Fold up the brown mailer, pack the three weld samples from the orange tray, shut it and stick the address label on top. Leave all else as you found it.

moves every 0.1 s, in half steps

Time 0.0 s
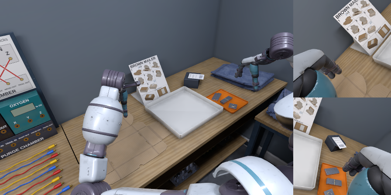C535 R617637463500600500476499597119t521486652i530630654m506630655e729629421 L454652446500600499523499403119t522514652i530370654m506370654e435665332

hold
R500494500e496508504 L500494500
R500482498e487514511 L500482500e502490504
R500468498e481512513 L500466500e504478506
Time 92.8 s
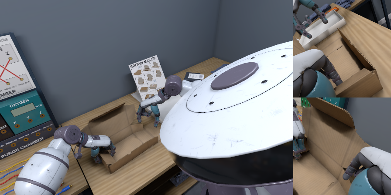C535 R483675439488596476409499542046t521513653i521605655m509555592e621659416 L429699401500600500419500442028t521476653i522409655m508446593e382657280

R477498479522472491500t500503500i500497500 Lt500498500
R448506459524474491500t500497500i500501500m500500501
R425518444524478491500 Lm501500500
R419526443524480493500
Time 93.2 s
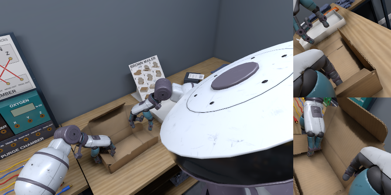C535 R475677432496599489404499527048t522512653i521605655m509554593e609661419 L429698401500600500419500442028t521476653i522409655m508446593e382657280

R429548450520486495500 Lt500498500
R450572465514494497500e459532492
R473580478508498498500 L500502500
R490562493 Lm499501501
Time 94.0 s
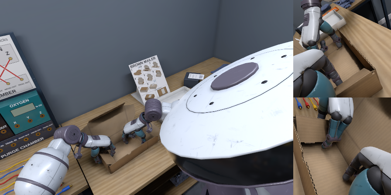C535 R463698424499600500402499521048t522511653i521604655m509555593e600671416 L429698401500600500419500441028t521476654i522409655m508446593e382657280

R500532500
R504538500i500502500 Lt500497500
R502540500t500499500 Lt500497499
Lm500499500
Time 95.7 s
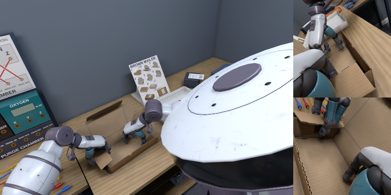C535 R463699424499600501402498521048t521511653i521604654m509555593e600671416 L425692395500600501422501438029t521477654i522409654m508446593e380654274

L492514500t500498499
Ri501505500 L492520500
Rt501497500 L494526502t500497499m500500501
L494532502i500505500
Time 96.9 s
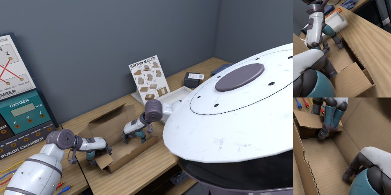C535 R463698424499600501402498521047t521512653i522605655m509555593e600671416 L425695395501600503421503438028t521475654i522409654m509445593e381656272

Rt501492500
hold
Lm500501501
Rt500492500 L490524501t500504500i500501500
L492516500t499508499i499497500
Rt500491500i500505500 L492510502t499512499i499492500
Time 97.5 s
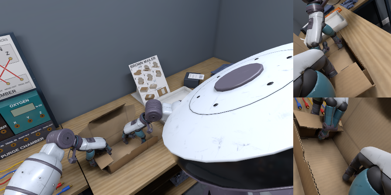C535 R463698424498600501402498521048t521511653i522604655m509555593e600671416 L425695395500600502421502438035t521481653i521406654m509446594e381656273

L496506504t500511500i499487500
L500504508t501510500i500484500
Ri501507500 L505504512t501510500i501487500e499494512
Ri501508499 L509504514
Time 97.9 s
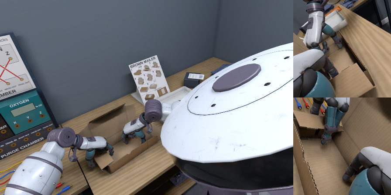C535 R463698424498600501402498521048t521510653i521603655m509555593e600671416 L426694396500600501422500438056t522494653i521389655m509446594e380655274

Rt501492499 L511502515
Ri501508499 L513502515
Ri501508500 L513504515m500500499
Rt501493500 L513504515m500499499
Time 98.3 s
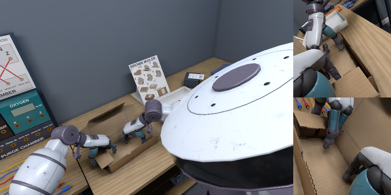C535 R463699424499600501402499521049t522510653i522605654m509555593e600671416 L429694398500600500421500438059t521496653i522388655m509446593e381656277

L513504515
L513504515
Rt500493500i500508500 L511504515502500498500
L509500514504500494500m500500501
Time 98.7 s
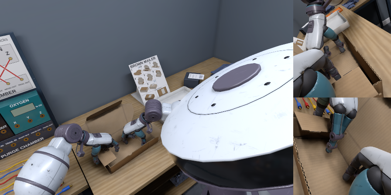C535 R463699424499600501402499521049t522510653i522605654m509555593e600671416 L432694401501600501422501438060t522497653i522388655m509446592e382656280

L507494510505500490500t500499500
Ri500509501 L502488508509500485500t500499501
L496484502513500481500
Rt501493501 L492480500517500477500
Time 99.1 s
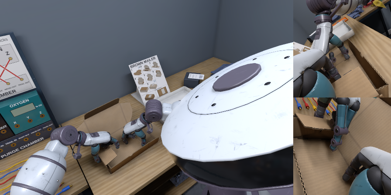C535 R463699424498600501402498521049t521510653i522604655m509555593e601671416 L433691401510599508422512438061t522498653i522388655m509446593e382659277

L490478499519500475500t500497500
L490482497519500475500
Rt501504501i501499500m500500499 L488486497519500475500e508520457
Rt501519499i501485500m500500496 L490490499517500477500t499497500
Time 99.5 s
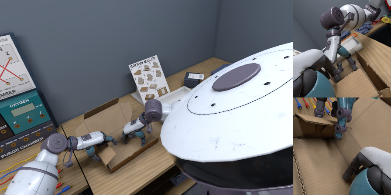C535 R463698424499600501402499521050t521511654i521608655m509555592e600671416 L432685400529593523427537442060t522497653i522388655m509446593e384663268

Rt502532495i503471497 L490494499515500479500
Rt503538493i504464495m500500496 L494500500511500483500
Rt503532495i504468496m500500496 L494502504
Rt501505499i503480497m500500496
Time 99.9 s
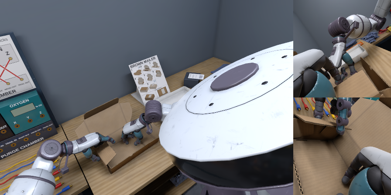C535 R461699425495600501402495521009t524545648i521594654m509555587e601672415 L430684400537588529431547445059t521496653i522388655m509446593e386667264

Rt498466505i500512501m500500506 Lt500498500
Ri500515501m500500507 L502502502
Rt498466503i500516500
Rt497465502i500515499
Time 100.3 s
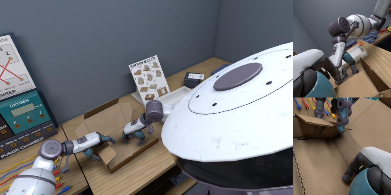C535 R462699424497600501402497521028t523531651i522604655m509555593e601672415 L431684400537588529431547445059t520495653i522388655m509446593e386667264

Rt497464501i500512499 Lt501499500
Rt497462501 L498496504t501500500i500504500
Rt497461500 L498478500i499507500
Rt498462498i500500501 L498462500498498502500i499510500
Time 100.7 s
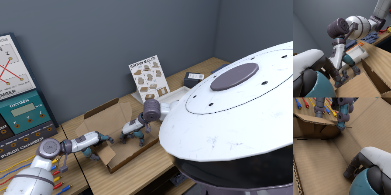C535 R462699424500600500402500521053t522511653i521614654m509555593e599671416 L430681400537588529431547445056t521496653i521393655m509446593e385666264

Rt498465497i500497501 L500454500496496508500i500511500
Rt499497499i500494501 L502456502495494514500i500511500
R506532504t502514502i501490501 L502464502493490518500t500491500i501506500m500500499
R508510508t501520503i501487502 L502470504491488521500t500488500i501505500m500500497
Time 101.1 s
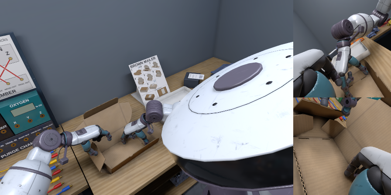C535 R463699424498600501402498520075t521491651i521619653m509555593e601672415 L431672399525593527430537439046t521491653i522404655m509446593e382659265

R515466515t501524502i501484502 L506470504489488523500t500487500i501506500m500500496e477450515
R523428523498502498500t500523500i500483501 L514476507489490523500t500501500i499501500m500500501
R529408524494506498500t500509500i500495500 L525490513491490525500t500501500i499499500
R540422528486512497500t499500500i500502499 L533508516491490525500t500499500
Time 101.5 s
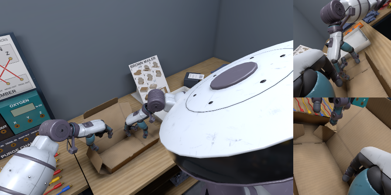C535 R468685428499600498403500523043t522514653i522602655m509555593e603666419 L433668401507598521430520432040t521487653i521406655m509446592e378651270

R546446537476518495500 L537516522493490524500t500494500
R553464545470522494500t500497500 L538522526491490525500t500494500
R557470547468524494500 L540524528491492525500t500494500
R557470547468524494500e532470506 L540536526493492520500t501487498i502513498m500500498
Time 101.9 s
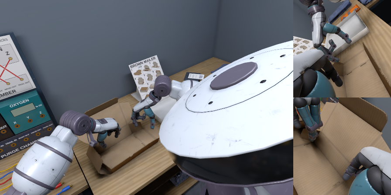C535 R479676437501597477408510537048t522511653i522605654m509555593e609660420 L440673406489598515433503426033t521479653i521406655m509446593e379649282

R557470545470524494500 L537562524497496512500t500499500i500501500m500500501
R557470543470522494500 L527590518t500501500i500497500m500500501
R555468543470522494500 L513604511i499493501m500500501e520542493
R542478538472524496500 L502598502e513536481
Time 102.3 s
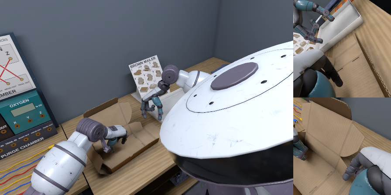C535 R490670444500591458415522547048t522511653i522605654m509555593e615654421 L445688410485598513433500425031t522478653i522407654m509446593e383656287

R519492525476528503500 L500570498e509526483
R497510510481530511500 L500548498
R482514503485532517500 L498536500
R478520499487532517500 L500536500
